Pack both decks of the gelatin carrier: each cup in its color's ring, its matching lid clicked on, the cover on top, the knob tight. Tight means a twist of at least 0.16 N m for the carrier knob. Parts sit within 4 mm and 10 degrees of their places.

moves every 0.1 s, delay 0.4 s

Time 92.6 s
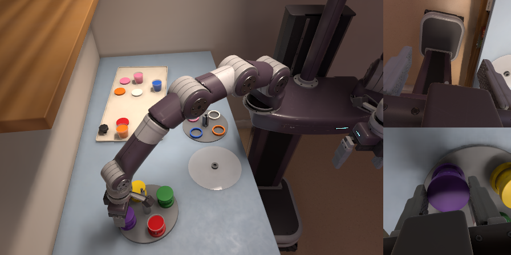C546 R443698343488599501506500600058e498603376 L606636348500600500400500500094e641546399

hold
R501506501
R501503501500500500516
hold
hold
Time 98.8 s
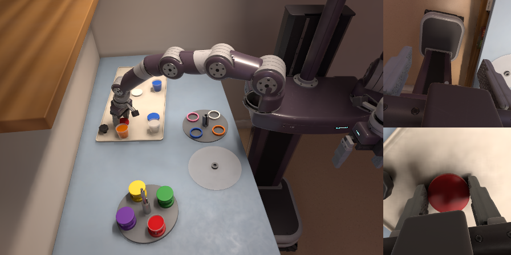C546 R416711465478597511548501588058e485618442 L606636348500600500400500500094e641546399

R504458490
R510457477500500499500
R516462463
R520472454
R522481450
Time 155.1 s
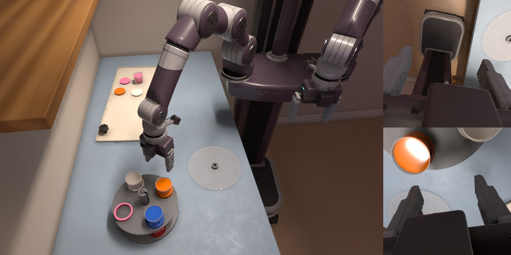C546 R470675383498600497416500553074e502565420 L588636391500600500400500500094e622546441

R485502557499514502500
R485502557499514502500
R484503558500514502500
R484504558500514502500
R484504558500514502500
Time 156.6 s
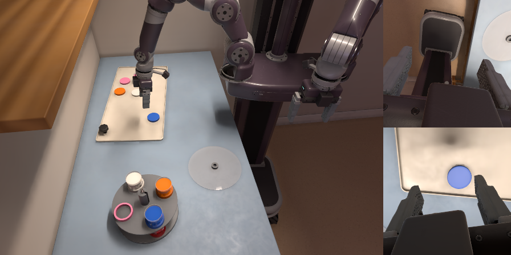C546 R445681471486599496475501597074e488564471 L588636391500600500400500500094e622546441

R486504557501514503500
R486503556501514502500
R485503557501514503500
R486504557501514503500
R486504557501514503500
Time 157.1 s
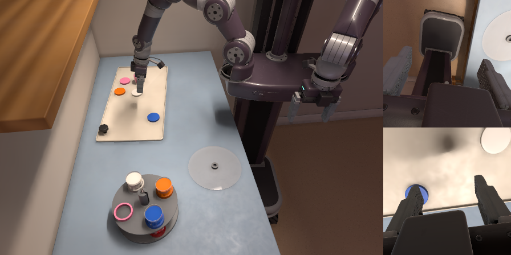C546 R436683504482598500503501600074e486571488 L588636391500600500400500500094e623546441

R486504556502514502500
R487507551502513502500
R488510544502512502500
R492513531501508502500
R496513519501505502500
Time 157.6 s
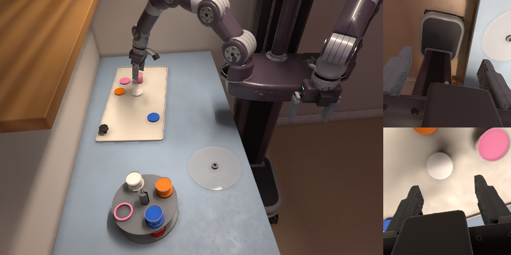C546 R429685534479598505527501596074e484583502 L588635391500600500400500500094e623546441

R499508508
hold
hold
hold
hold
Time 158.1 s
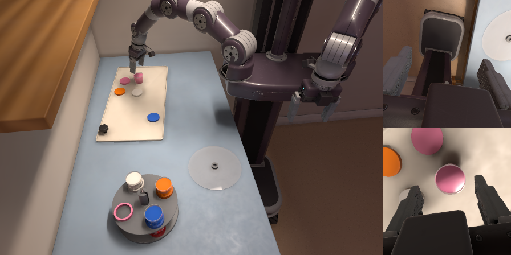C546 R425691548478597509539501592074e482594509 L588635391500600500400500500094e623546441

hold
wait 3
R500510499
R500522499
R500527499
R501524499
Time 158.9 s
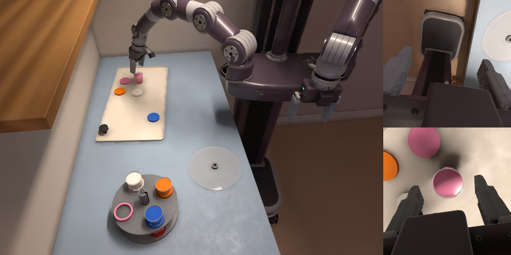C546 R425692548477597509540500592074e482594509 L588635391500600500400500500094e623546441

R502515498
R501507498
hold
R501500499
hold
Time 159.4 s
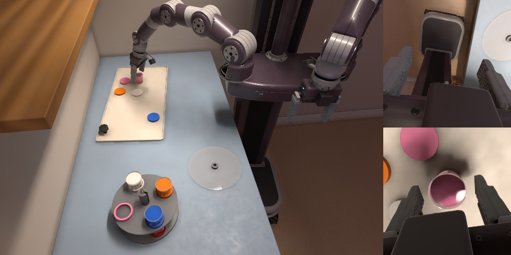C546 R424703548478597509539501592074e481604510 L588635391500600500400500500094e623546441

R501499499500500500469
hold
hold
hold
R500494498
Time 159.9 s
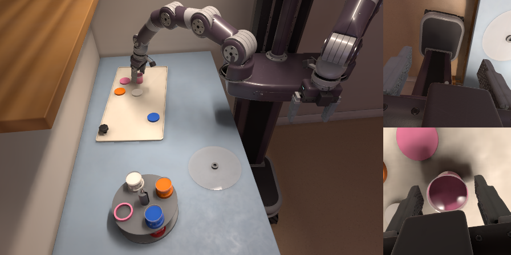C546 R424704548477597509540500592057e481604510 L588635391500600500400500500094e623546441

R499486496
R496480486501499500500
R491479469501497500500
R488483455500495500500
R487487447499493500500
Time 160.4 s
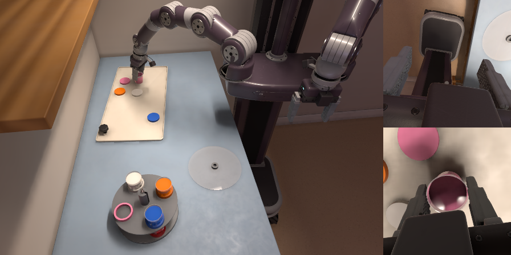C546 R424701547477597509539500592053e481602509 L588635391500600500400500500094e623546441

R487490445499491499500
R488491444500491500500
R489491444500491500500
R491492444499491500500
R492492444499491500500
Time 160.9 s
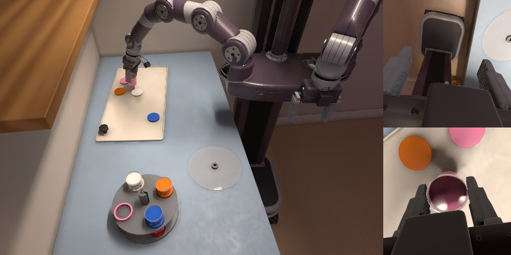C546 R418694525477597508530500595053e477591497 L588636391500600500400500500094e623546441

R493492443499491500500
R494491442499491500500
R496492444499491500500
R497493445500490500500
R499493445500490500500
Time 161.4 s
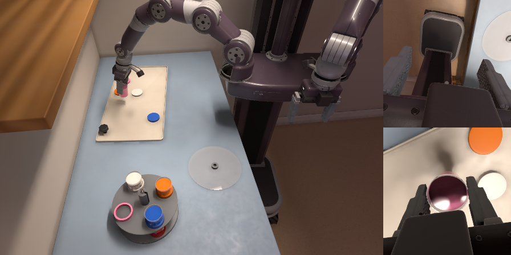C546 R412691496476597504515499599053e474585481 L588636391500600500400500500094e623546441

R500493444499491500500
R501493443499491500500
R502492442499491500500
R503491441500491500500
R504491442500491499500
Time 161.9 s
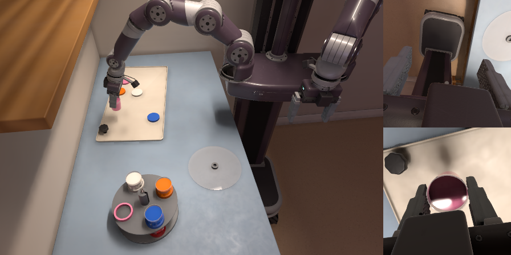C546 R411687464475597500497500600053e474581465 L588636391500600500400500500094e623546441

R506491443499491500500
R509491444499491500500
R511491444499491500500
R512491445499491500500
R512491445499491500500
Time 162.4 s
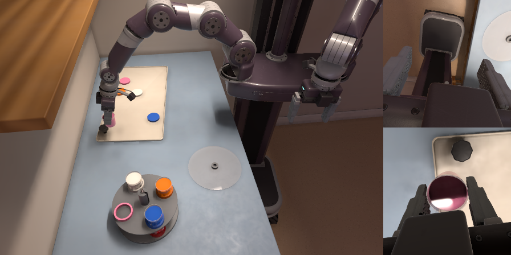C546 R413683434476597496481499598053e476580449 L588636390500600500400500500094e623546441

R513491445499490500500
R514492446500491500500
R516491447500491500500
R518491447499491500500
R519491447499491500500
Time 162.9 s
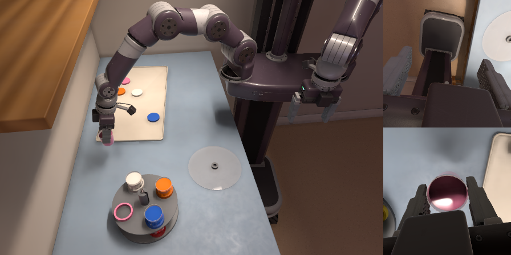C546 R418679407477597492466500594053e480579434 L588636390500600500400500500094e623546441

R520492448499491500500
R521493448499491500500
R522493449499491500500
R523494449499491500500
R524495450499491500500
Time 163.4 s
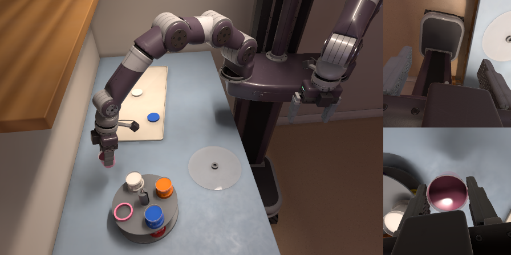C546 R428675376479597488450499587053e486582421 L588636390500600500400500500094e623546441

R523497453499491500500
R522499458499492500500
R519504468499494500500
R512508480
R506507491499498500500
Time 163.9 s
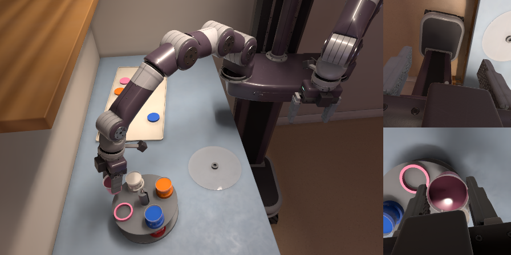C546 R439674352481597486438500578053e492590408 L588636390500600500400500500094e623546441

R503503498
hold
R501498501
hold
hold
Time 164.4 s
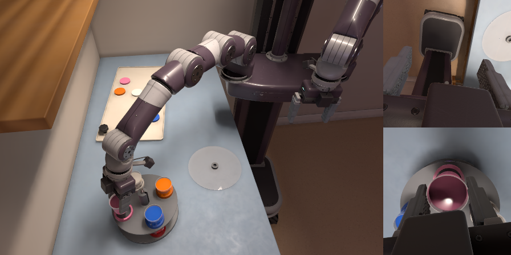C546 R444677342482597484433500574053e495597402 L588636390500600500400500500094e623546441

hold
R501498502
R501498503
R501498503
hold
hold
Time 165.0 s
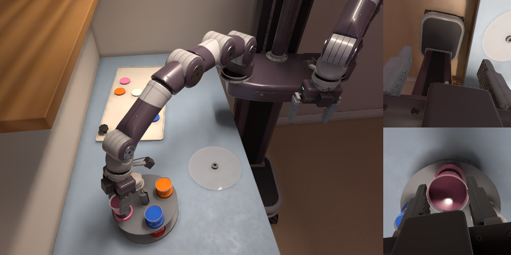C546 R444677342482597484433500574053e495597402 L588636390500600500400500500094e623546441

R502503501
R502509501
R502511501
R501510501500500501500
R501507501
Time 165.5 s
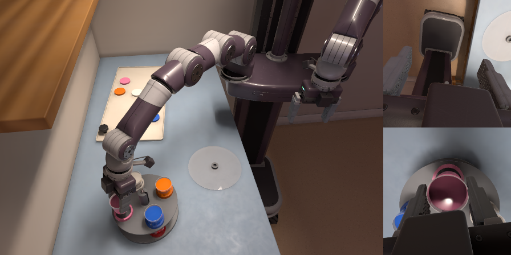C546 R444678342482597484433500574053e495597403 L588636390500600500400500500094e623546441

R502504501
R502501501
R501499501
hold
hold
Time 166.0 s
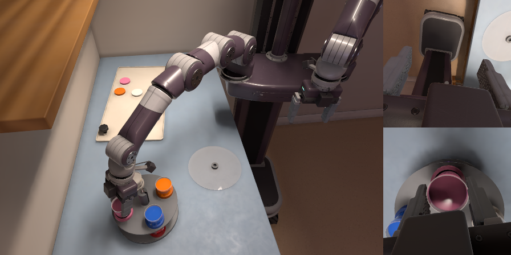C546 R444683342482597484433500574053e495600402 L588636390500600500400500500094e623546441

R501501501
R501504501
R501503501
R501500501500500500521
hold
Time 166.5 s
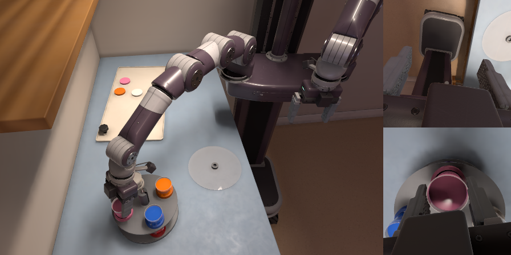C546 R444684342482597484433500574053e494600402 L588636390500600500400500500094e623546441

hold
hold
R501498501
R501490502
R501480504
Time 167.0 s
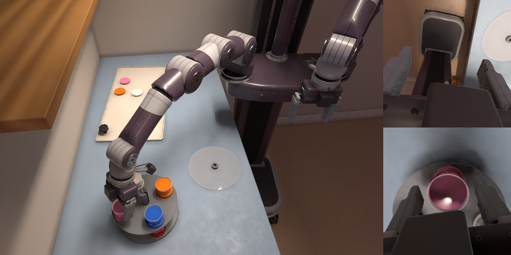C546 R444685342482597484433500574074e494601402 L588636390500600500400500500094e623546441

R500469512500501500500
R499466523500503500500
R497474538500504499500
R495486550501505499500
R495498556502505499500
R495504557502505499500
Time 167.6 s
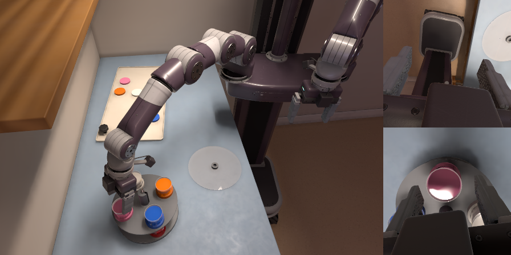C546 R444674347481597484434500575074e495590405 L588636390500600500400500500094e623546441

R495505557501506499500
R494504558501506499500
R494504558501506498500
R494505557501506498500
R494506557502505499500
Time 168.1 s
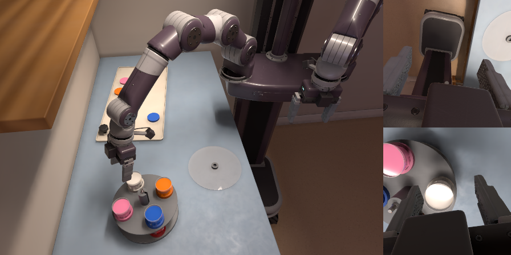C546 R440673377481597487443500582074e493575419 L588636390500600500400500500094e622546441

R494506556502505499500
R494506556501506499500
R495506557501506499500
R495506557501506499500
R495506556502506499500
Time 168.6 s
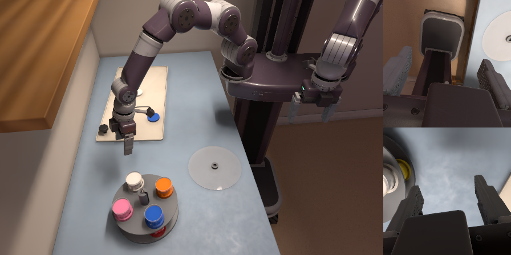C546 R437676403483598489450501586074e490570433 L588636390500600500400500500094e622546441

R496507556502505499500
R495506557501505499500
R495505556501506499500
R495504556501506500500
R495505556501506500500
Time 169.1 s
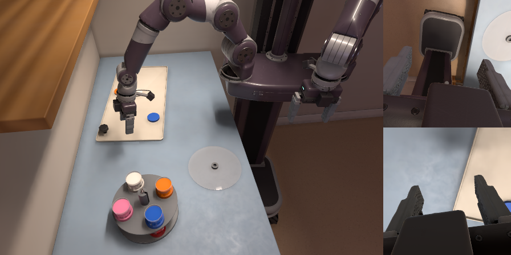C546 R434680435484598492459501591074e486568448 L588636390500600500400500500094e622546441

R495506557501506499500
R495507557502505499500
R494506557502505499500
R494506557501506499500
R494506558501506499500
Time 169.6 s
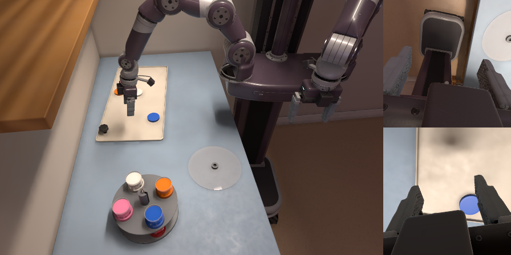C546 R431683460484599494468501595074e482570464 L588636391500600500400500500094e623546441

R494506558501506499500
R494507556501506499500
R496509556501505499500
R496510555502505500500
R497512550502505500500
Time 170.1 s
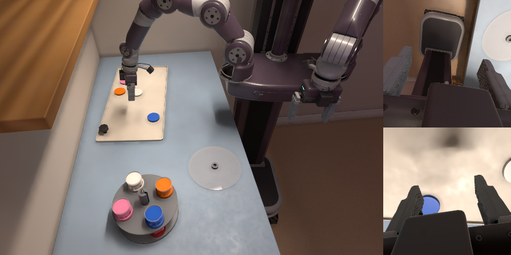C546 R427686493486599496479501598074e480577480 L588636391500600500400500500094e623546441

R497513543501505500500
R498514530
R499514518501502500500
R500509508
hold
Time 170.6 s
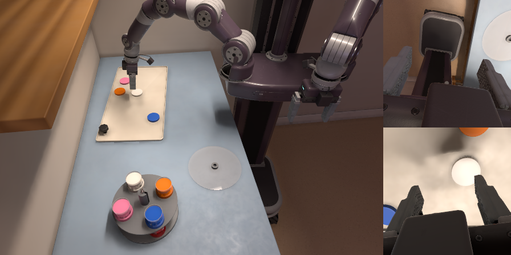C546 R425692516488599498487501599074e478588495 L588636391500600500400500500094e623546441

hold
hold
hold
R501499499
R501500498
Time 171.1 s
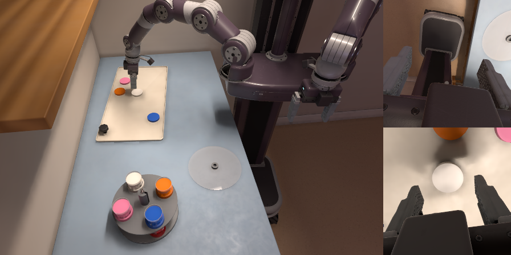C546 R424696521488599498488500599074e477593498 L588636391500600500400500500094e623546441

hold
R501499498
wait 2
R500510500
R500521500
R500527500
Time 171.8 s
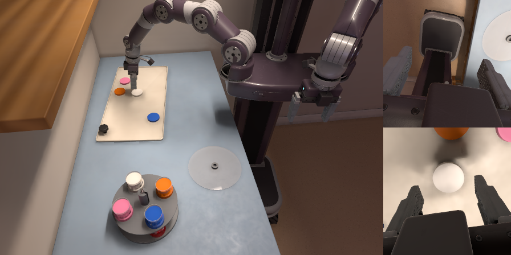C546 R424696521488599499488500599074e477593497 L588636391500600500400500500094e623546441

R500525500
R501519500
R502512499
R502507499
R501504499
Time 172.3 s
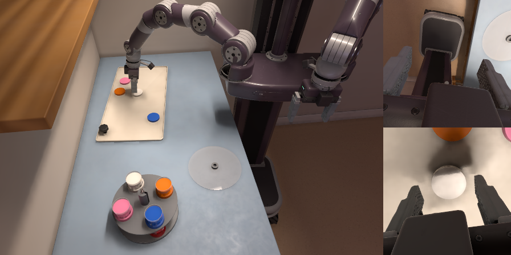C546 R424706521488599498488500599074e476601498 L588635391500600500400500500094e623546441

R500502499
hold
hold
R501498500500500500470
hold
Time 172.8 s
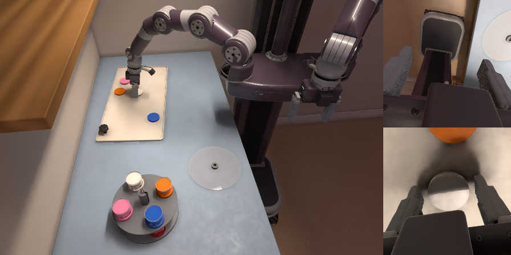C546 R424711521488599498488500599074e475605499 L588636391500600500400500500094e623546441

hold
hold
R501499498
R503496490
R504493480
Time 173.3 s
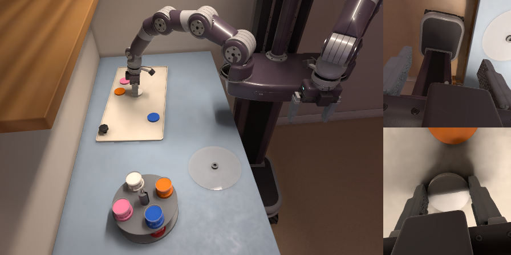C546 R424711521488599498488500599058e475605499 L588636391500600500400500500094e623546441

R506488467
R509485456
R510483449
R511482447
R510482446
R508482445
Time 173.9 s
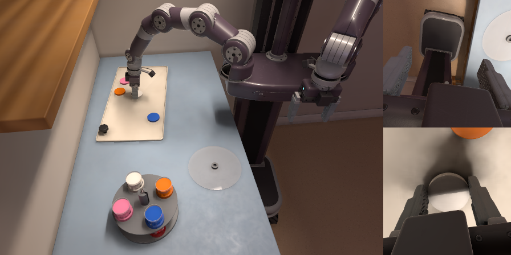C546 R426708511487599499488500599058e475596491 L588635391500600500400500500094e623546441

R508483444
R509482443
R510482445e503480466 Le500501500
R510482446
R509483446
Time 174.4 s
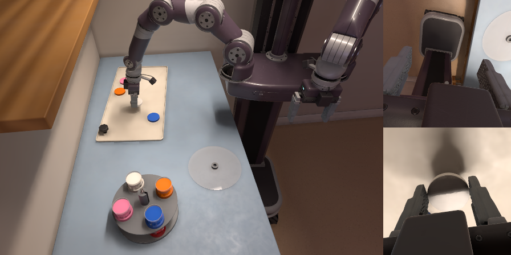C546 R430698480487599499489499599058e476583474 L588636391500600500400500500094e623546441

R509483445
R510483445
R511483445
R509483444
R508484444
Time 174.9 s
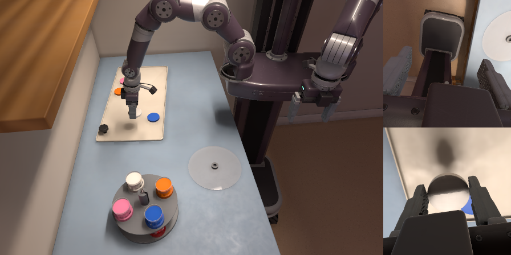C546 R435690454487599499488499599058e480574456 L588636391500600500400500500094e622546441

R509483443
R510483444
R510483445
R510483446
R510483447
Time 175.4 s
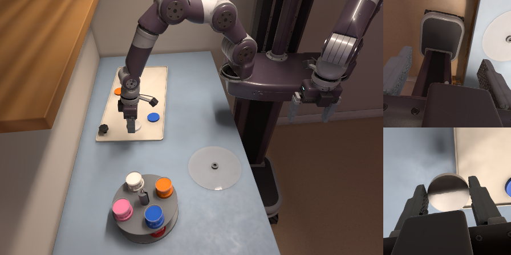C546 R439682425487599499488499599058e487569439 L588636390500600500400500500094e623546441

R510482447
R509482447
R508483448
R508487451
R508493457
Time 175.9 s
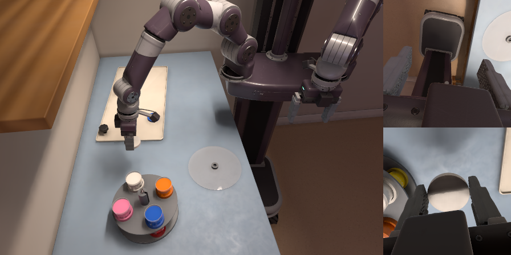C546 R445673394488599499488499599058e493569425 L588636390500600500400500500094e622546441

R506501469
R503506482
R502505493
R501501499
hold
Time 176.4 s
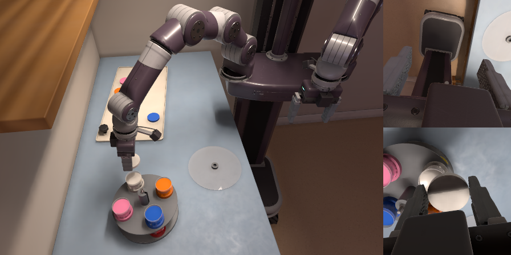C546 R448668371488599499488499599058e496575414 L588636390500600500400500500094e623546441

hold
hold
hold
hold
R501498502
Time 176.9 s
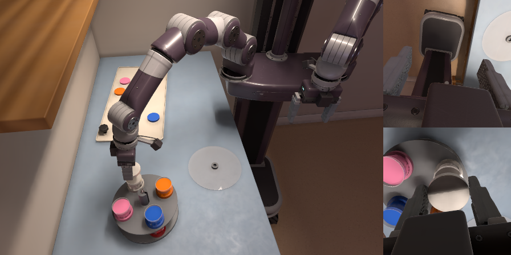C546 R449670368488599499488500599058e496577412 L588636390500600500400500500094e623546441

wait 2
R501499502
hold
R501504501
R501512500
R501519500
R501520500
